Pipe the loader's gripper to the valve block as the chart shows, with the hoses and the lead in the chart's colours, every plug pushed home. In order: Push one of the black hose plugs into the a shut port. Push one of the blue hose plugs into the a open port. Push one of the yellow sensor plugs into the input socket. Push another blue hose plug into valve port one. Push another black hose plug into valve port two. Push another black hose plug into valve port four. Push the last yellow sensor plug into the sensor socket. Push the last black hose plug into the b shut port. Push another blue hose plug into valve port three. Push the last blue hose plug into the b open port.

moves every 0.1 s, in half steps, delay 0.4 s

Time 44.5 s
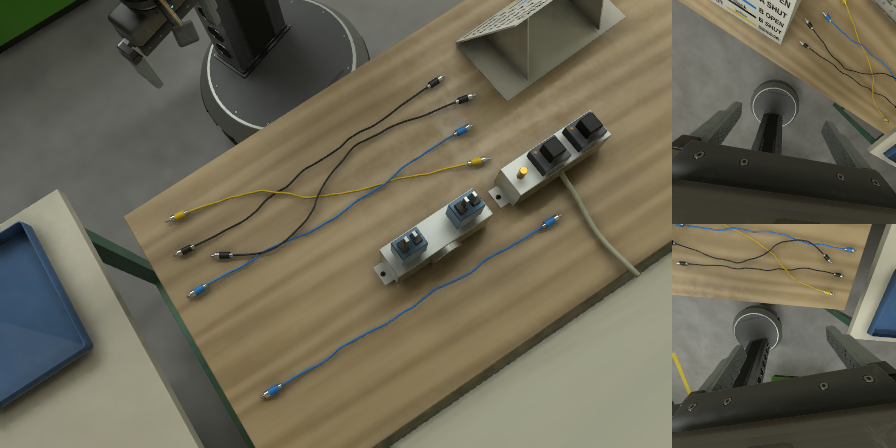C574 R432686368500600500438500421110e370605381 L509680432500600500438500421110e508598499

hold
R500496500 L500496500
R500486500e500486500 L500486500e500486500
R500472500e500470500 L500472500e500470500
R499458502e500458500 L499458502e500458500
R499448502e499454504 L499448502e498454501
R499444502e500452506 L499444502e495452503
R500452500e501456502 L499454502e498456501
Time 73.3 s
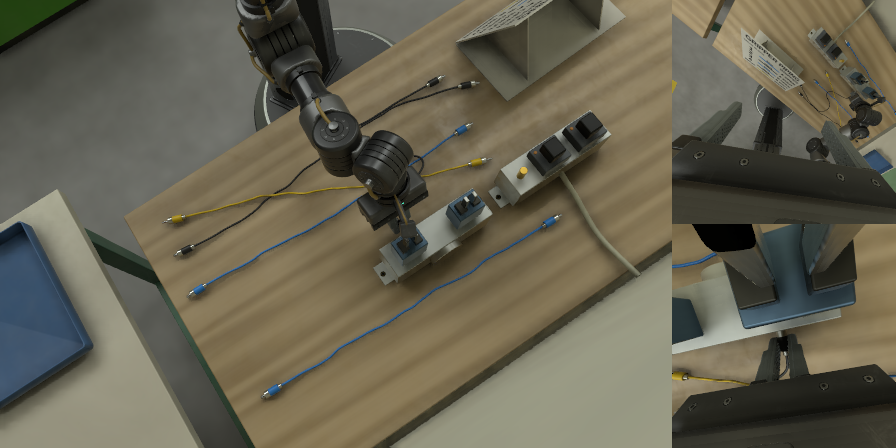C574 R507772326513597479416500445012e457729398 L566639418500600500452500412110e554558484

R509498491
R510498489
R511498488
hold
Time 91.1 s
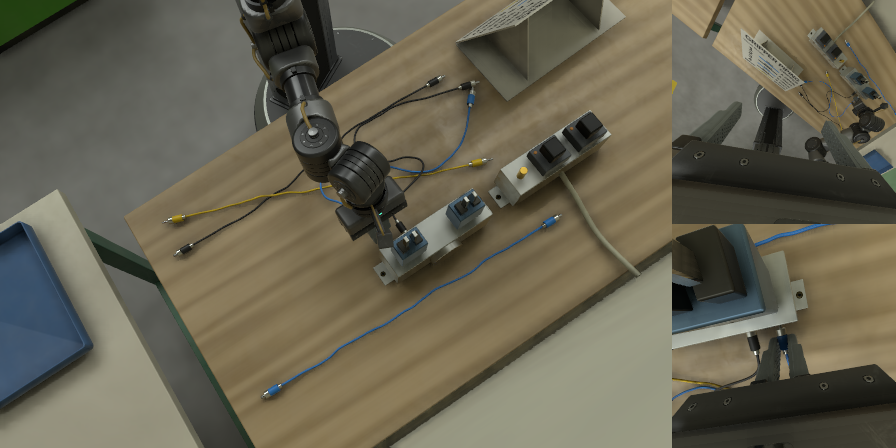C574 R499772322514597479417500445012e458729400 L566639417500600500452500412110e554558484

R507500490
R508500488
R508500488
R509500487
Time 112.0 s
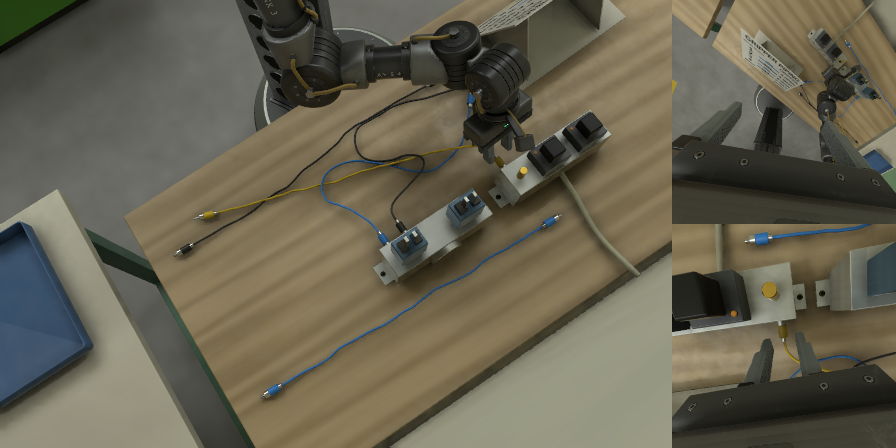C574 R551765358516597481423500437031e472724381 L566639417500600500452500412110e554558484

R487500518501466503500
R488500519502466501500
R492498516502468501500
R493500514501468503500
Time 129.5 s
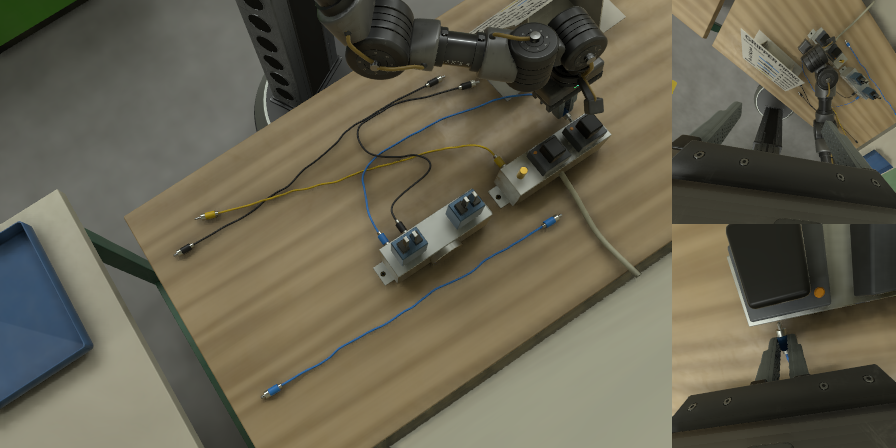C574 R584772381517598490417509445012e499714388 L567639417500600500452500412110e554558484

R502500496
R502498496
R503498495
R504500497
R504500497
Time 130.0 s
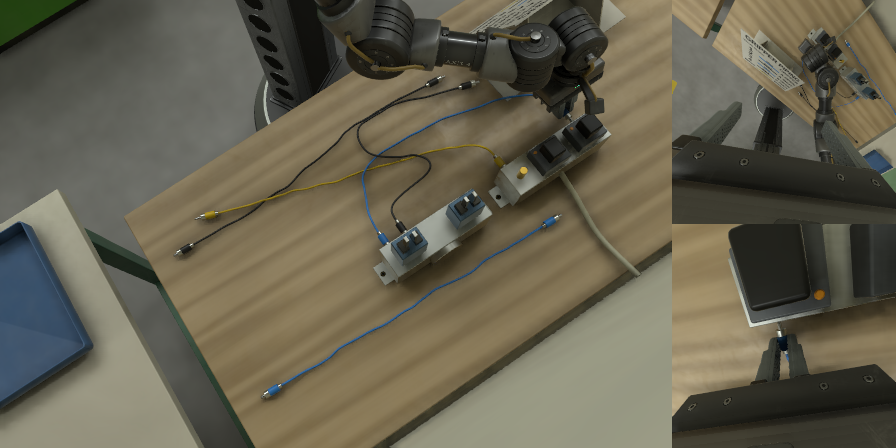C574 R584772381517598490417509445012e499714387 L566639417500600500452500412110e554558484

R504500497
hold
R499498502
hold
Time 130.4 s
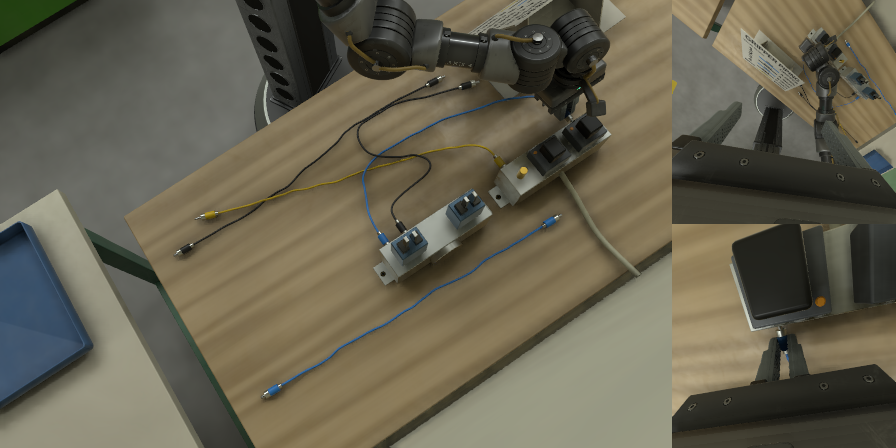C574 R585772380517598490417508445012e500714387 L567639417500600500452500412110e554558484

hold
R500500500
hold
hold
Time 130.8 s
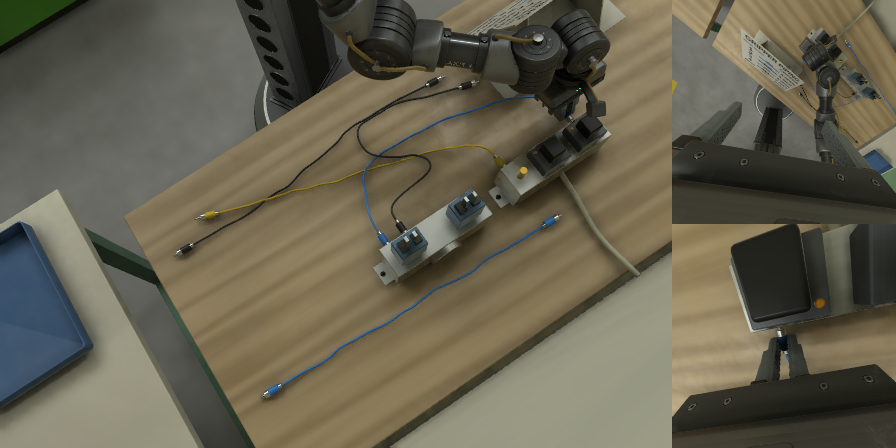C574 R585772380517598490417509445012e500713387 L566639417500600500452500412110e554558484

hold
hold
hold
R500498500
R501498498
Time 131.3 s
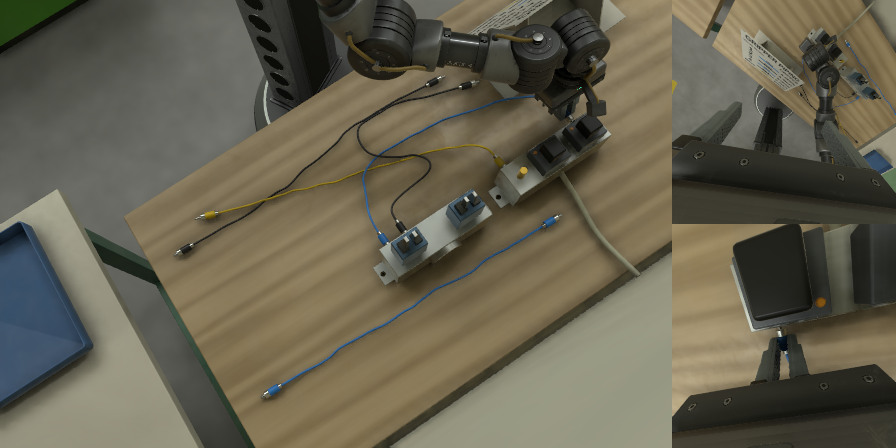C574 R585772380516598490417508445012e500714387 L566639417500600500452500412110e554558484

R502498496
R502498496
R503498495
hold
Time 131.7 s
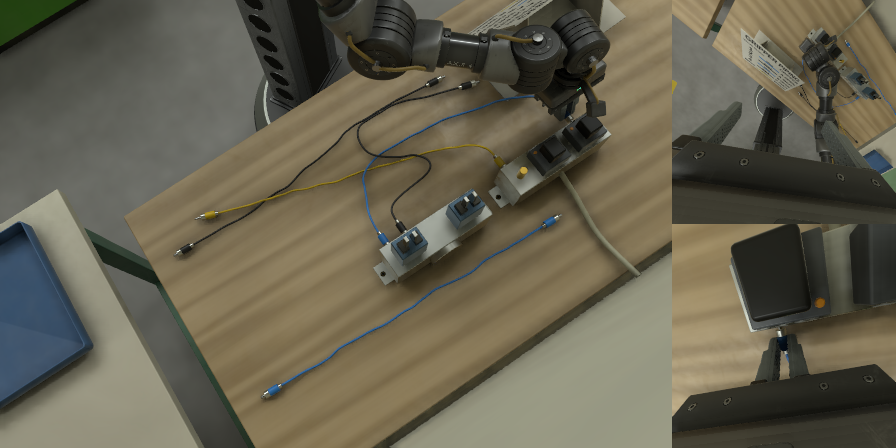C574 R585772380516598490417508445012e500714387 L567639417500600500452500412110e554558484

R503498495
hold
hold
hold
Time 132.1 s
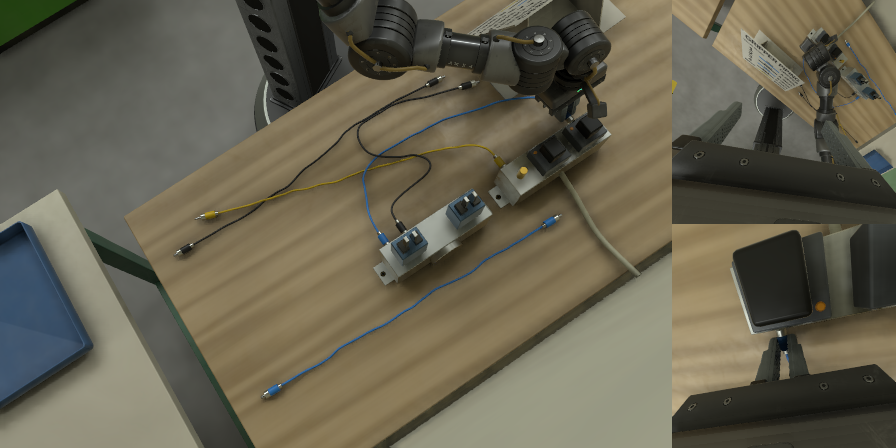C574 R585772379516598491417509445012e500713387 L566639417500600500452500412110e554558484

R503498495
R504498493
hold
R505498491
R505498489
R505500489
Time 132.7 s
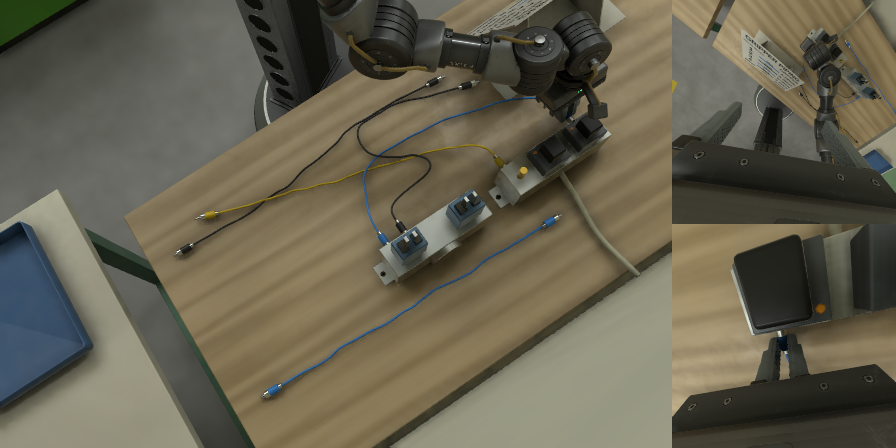C574 R585772379516598491417509445012e501713387 L566639417500600500452500412110e554558484

R506500488
R506500488
R507500486
R506500488
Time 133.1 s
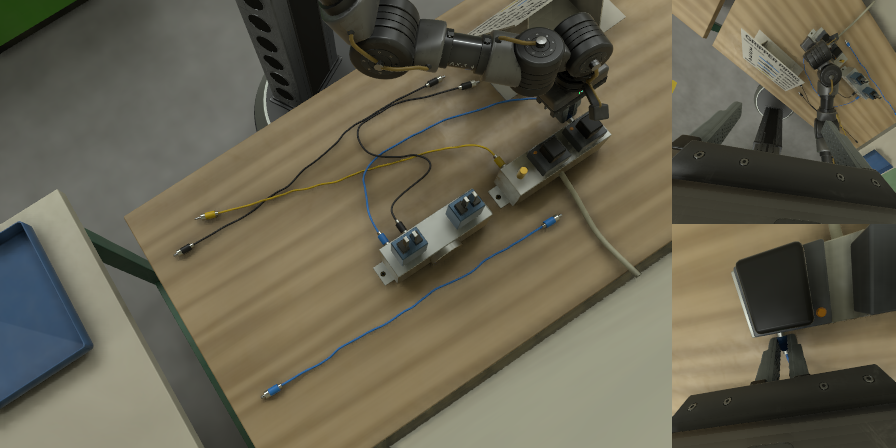C574 R585772379516598491417508445012e501713386 L566639418500600500452500412110e554558484

R506500488
R506500488
R507500486
R508500484
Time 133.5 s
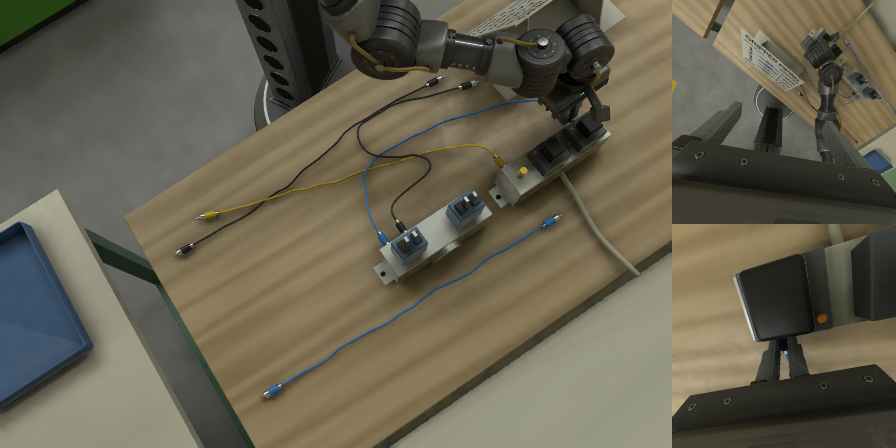C574 R586772378516598491417509445012e502712386 L566639417500600500452500412110e554558484

R509498482
hold
hold
R507498486
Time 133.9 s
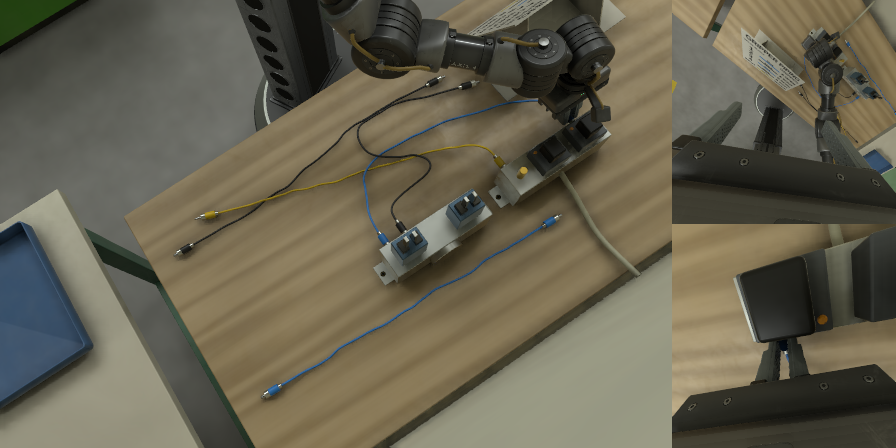C574 R586772378516598491417508444012e502712386 L566639418500600500452500412110e554558484

R505498489
R503498495
R498498499
R497498501
hold
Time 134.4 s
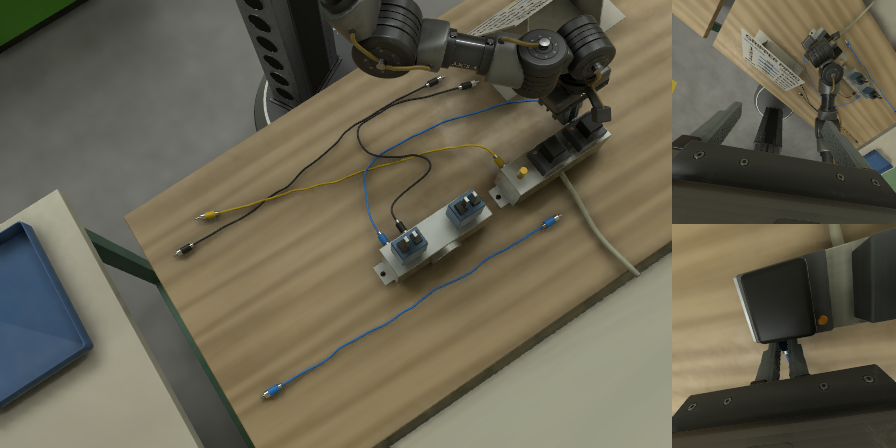C574 R586772378516598492417508444012e502712386 L566639418500600500452500412110e554558484

R496498503
hold
hold
R498498499
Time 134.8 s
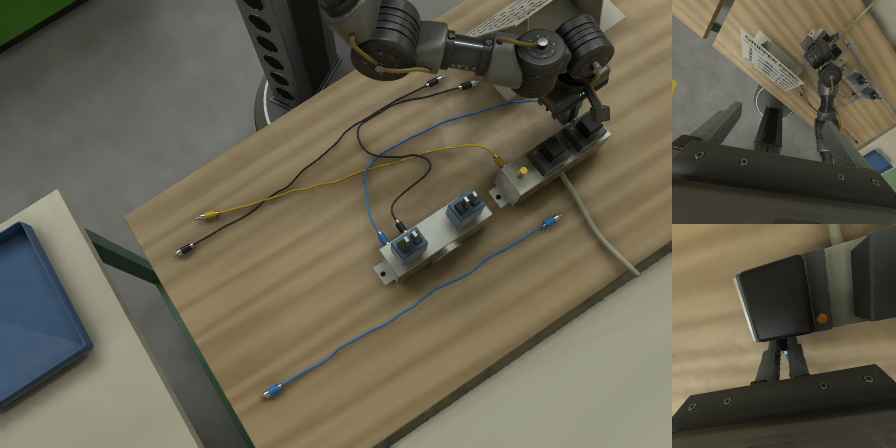C574 R586772378516598491417509445012e501713386 L567639417500600500452500412110e554558484

R499498497500500500515
R499498497500500500514
hold
hold
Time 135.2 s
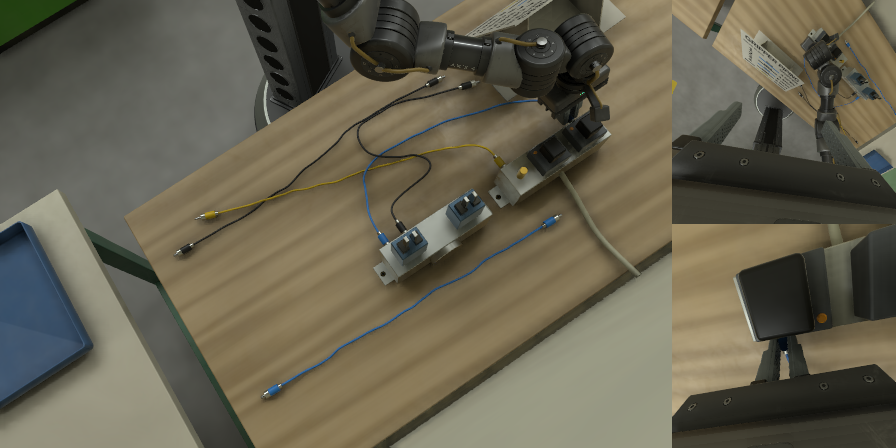C574 R586772378517598490417509445012e501713386 L567639417500600500452500412110e554558484

R500500500
hold
hold
R498492504
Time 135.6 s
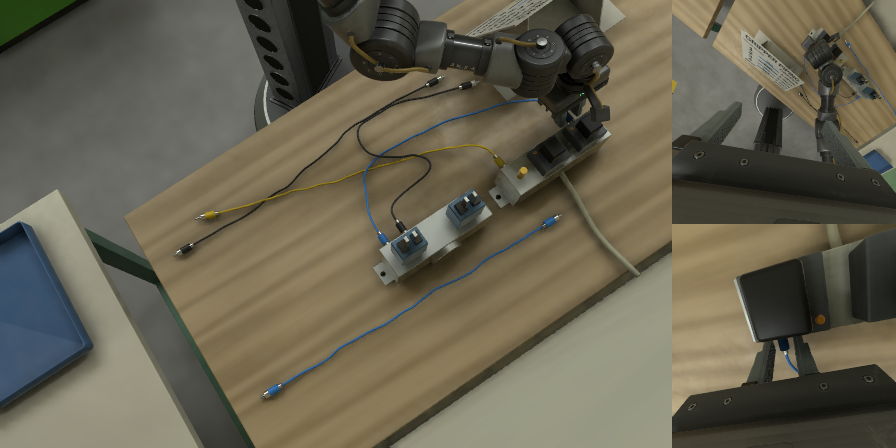C574 R586772377517598490417509445026e501713386 L566639417500600500452500412110e554558484

R497484505
R496478507
R495476506
R496482504
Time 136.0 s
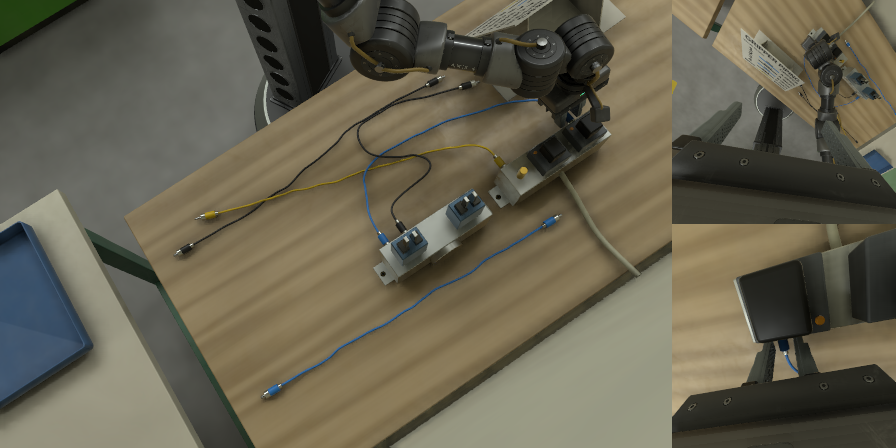C574 R586772377517598490417509445026e501713386 L567639417500600500452500412110e554558484

hold
hold
hold
hold
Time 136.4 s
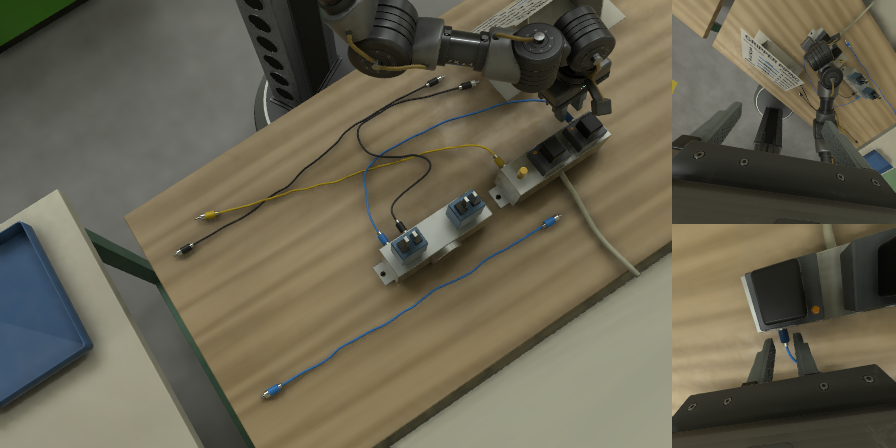C574 R585767379517598490417509445026e501713388 L567639417500600500452500412110e554558484

Re495506511
Re491510518
Re491510518
Re495506515
R500500500
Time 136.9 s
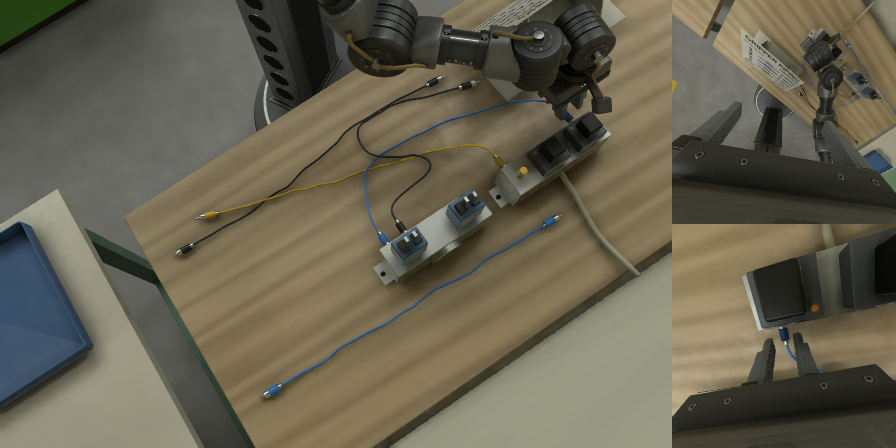C574 R585767379517598490417509445026e501714388 L567639417500600500452500412110e554558484

Re497504514
hold
R499500502500500500505e503500517
R494498495
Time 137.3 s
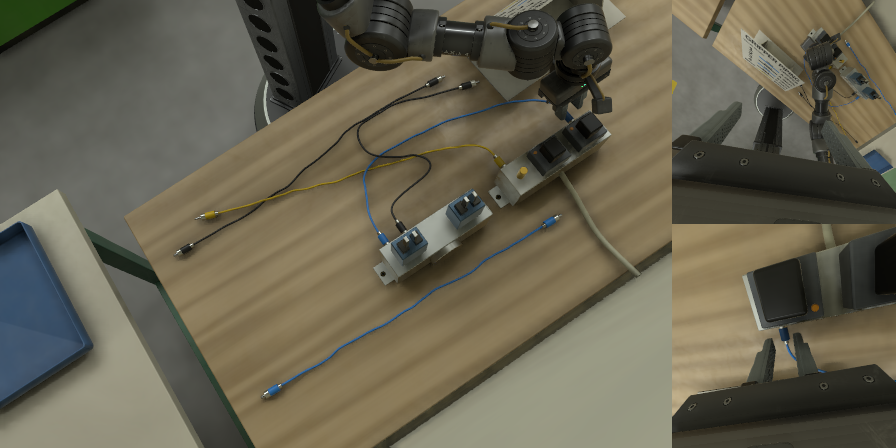C574 R585767379517598491417509445026e499715392 L566639417500600500452500412110e554558484

R484500492
R471500483501496503500
R458500477504492502497
R450500475504490502500
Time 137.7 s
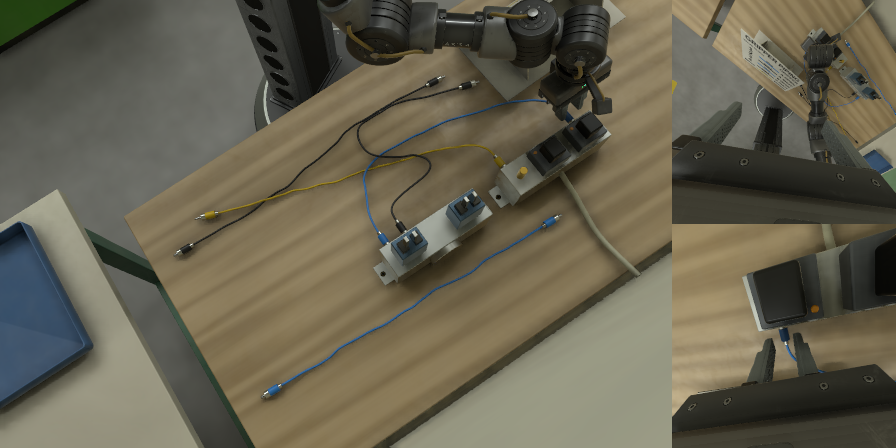C574 R585767379517598491417509445026e499716395 L567639417500600500452500412110e554558484

R448500478502486501500
R446498482499482502500
R445500484496478500500
R445502488492472498500
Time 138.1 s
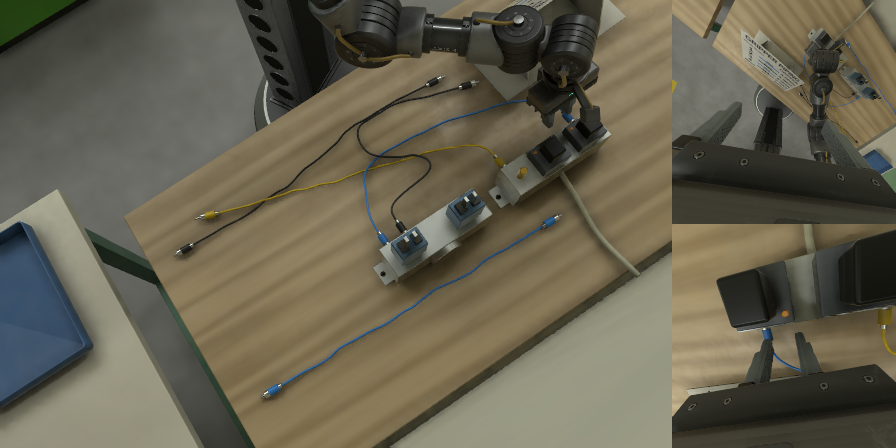C574 R577767374516598493420509441028e492719395 L567639417500600500452500412110e554558484

R445504488490468497500
R452504494490468497500
R458506499490468497500
R466506505490468497500
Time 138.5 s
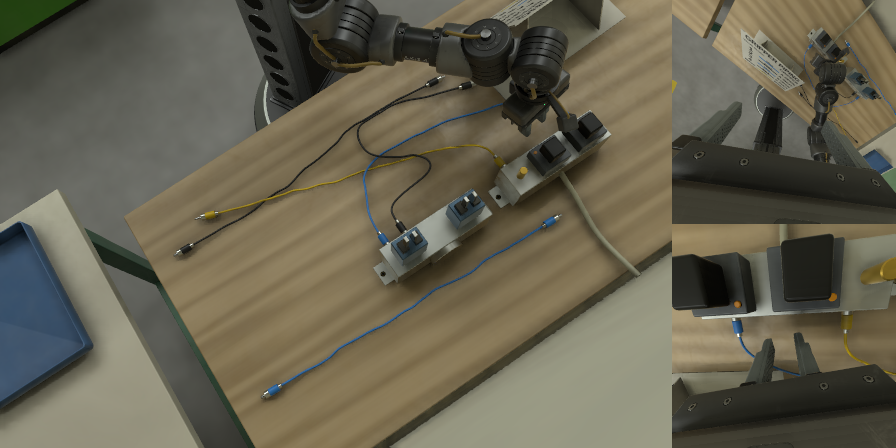C574 R567766371517598494428508431028e485723395 L567639417500600500452500412110e554558484

R470504507489468499500
R472502511489470499500
R471502512490470497500
R470502514490470497500
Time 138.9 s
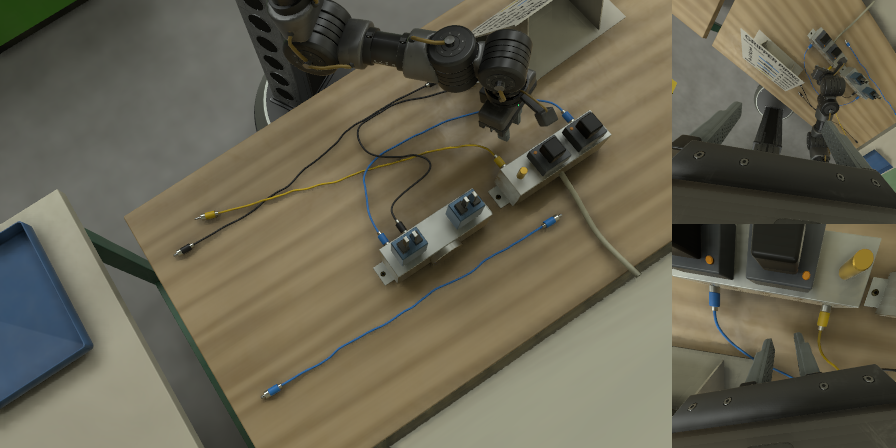C574 R557767371521597491447504415028e473727397 L566639417500600500452500412110e554558484

R472500515490470497500
R475500519490470497500
R473502522492470498500
R473504527494470499500
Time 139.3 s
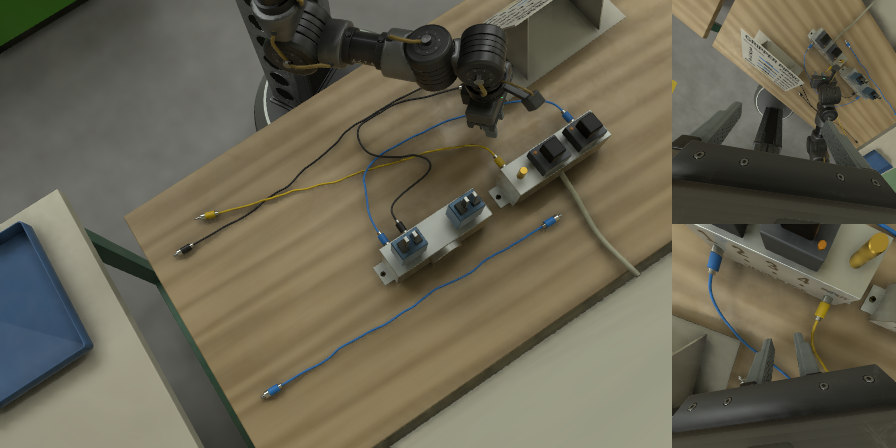C574 R551768373525596489468497405028e465729398 L567639417500600500452500412110e554558484

R476504530496470498500
R475506537498468499500
R472506542502466501500
R475508550504466504500
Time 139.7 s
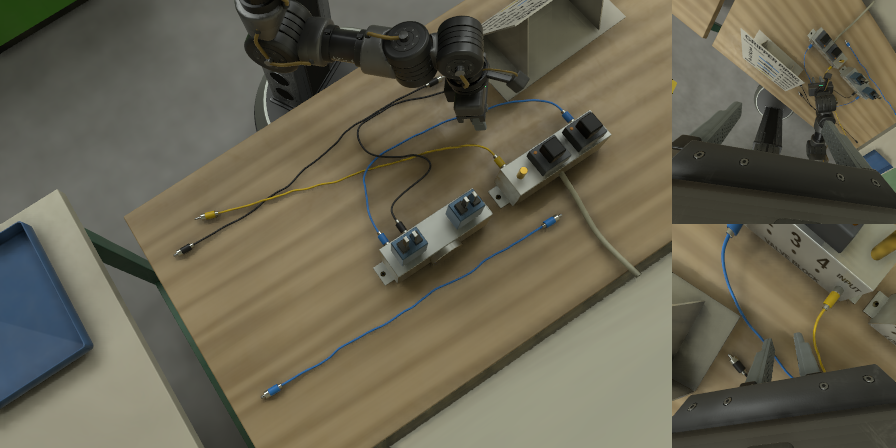C574 R545768377529595488489491401028e456730400 L566639417500600500452500412110e554558484

R482508558504470509500
R491512554505478512500
R500516545507486513500
R508518533507494513500e517500502
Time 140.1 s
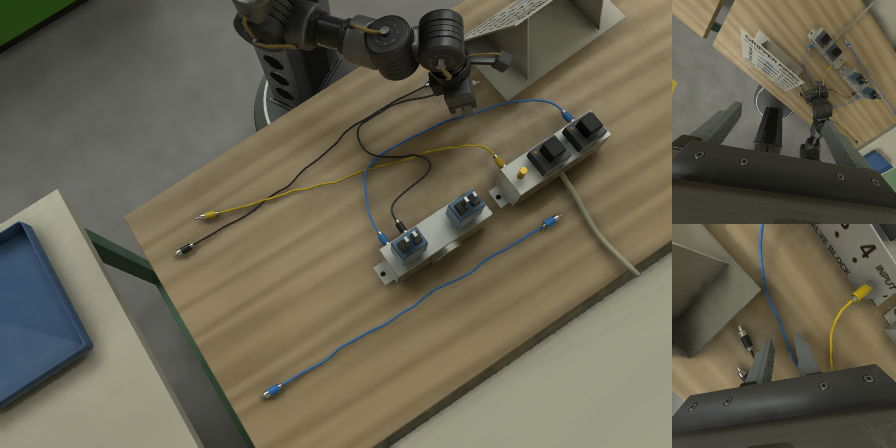C574 R540769385531595496513491401028e451730411 L566639417500600500452500412110e554558484

R512514526506498510500
R510508516504500506500
hold
hold
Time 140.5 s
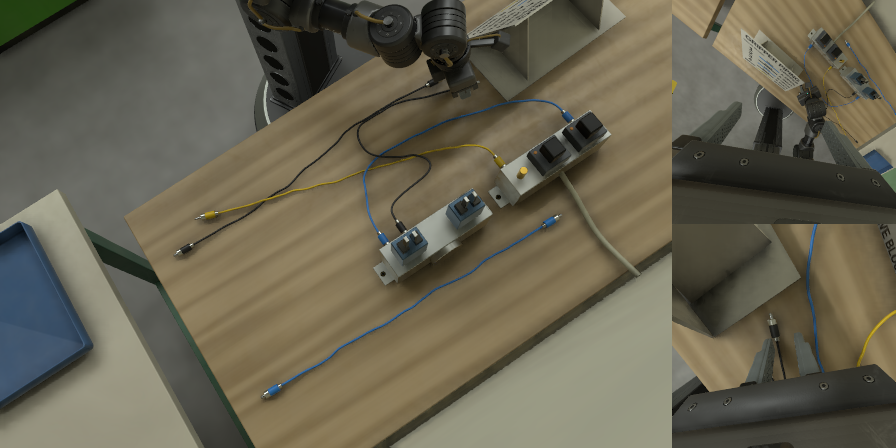C574 R539772396523597504528498404028e455729419 L567639417500600500452500412110e554558484

hold
hold
R500502500
R502506501
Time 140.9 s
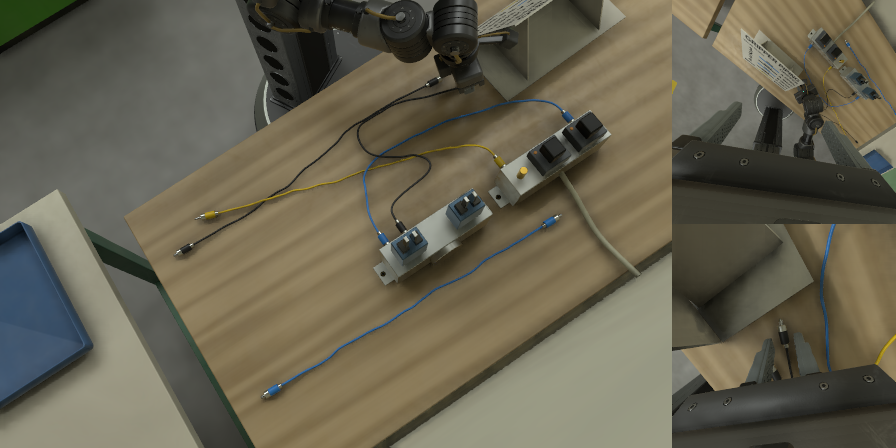C574 R540774398520598506528500404028e457729419 L567639417500600500452500412110e554558484

R504510502
R504512500
R503512499
R503512499
R502510501
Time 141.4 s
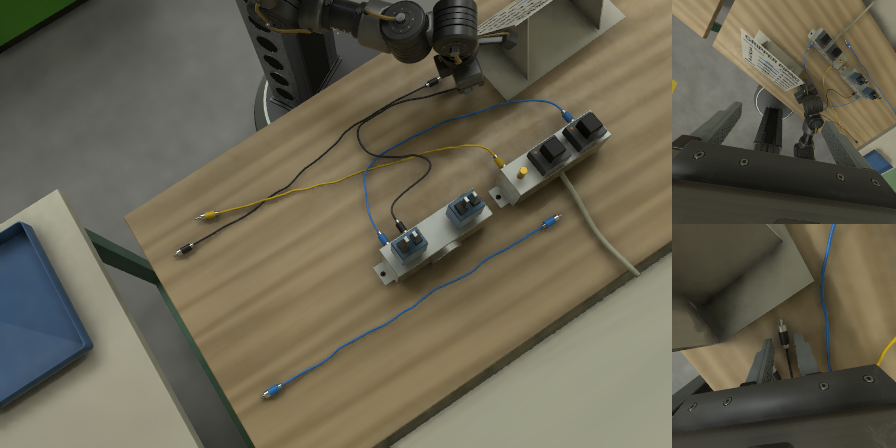C574 R540774398520598506528500404028e457729418 L567639417500600500452500412110e554558484

R500508500
R500506500
hold
R500502500
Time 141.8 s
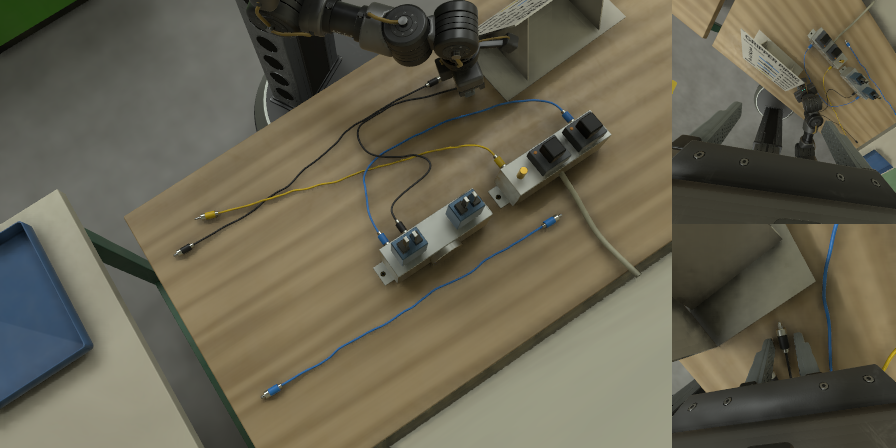C574 R541777398520598506528500404028e456729417 L566639417500600500452500412110e554558484

hold
R500502500
hold
hold
R500500500500500500472
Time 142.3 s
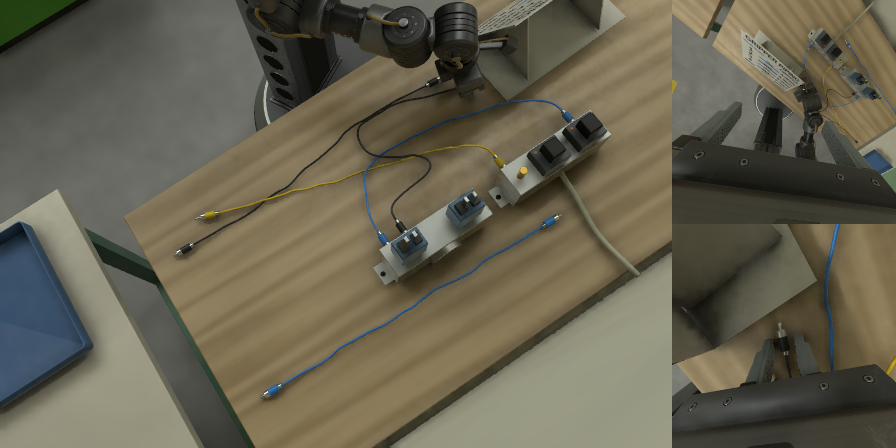C574 R541778398520598506528500404028e456729416 L566639417500600500452500412110e554558484

hold
hold
hold
hold
hold
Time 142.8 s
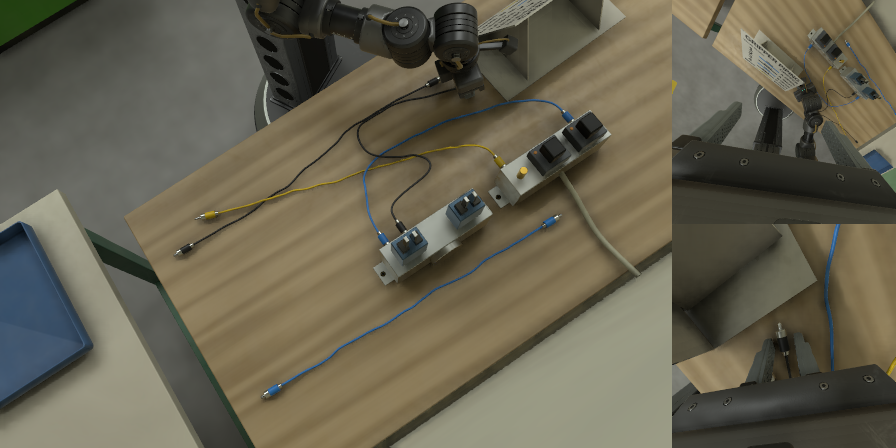C574 R541779398520598506528500404024e456729416 L567639417500600500452500412110e554558484

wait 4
R496492498
R492484494501502498500
R490476488502504496500
R490474484500506496500
R490472475498508495500
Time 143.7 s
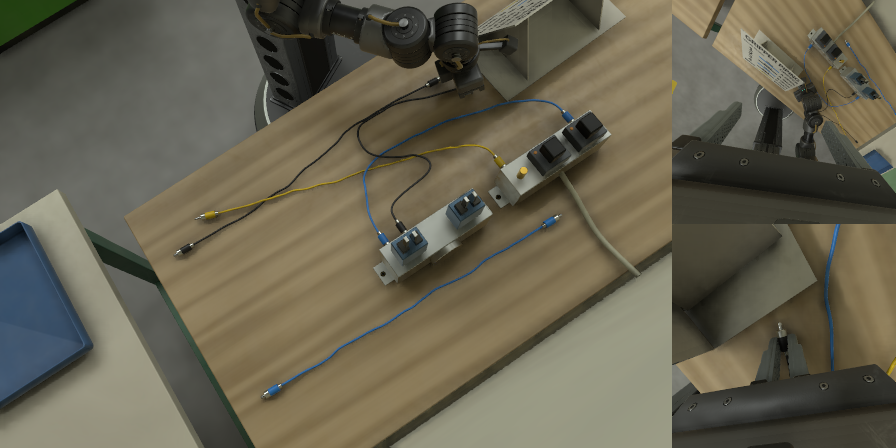C574 R541779398520598506528500404012e456729416 L567639417500600500452500412110e554558484

R490474466496512494500
R497478462497516492500
R502484461496518494500
R504488466496516494500
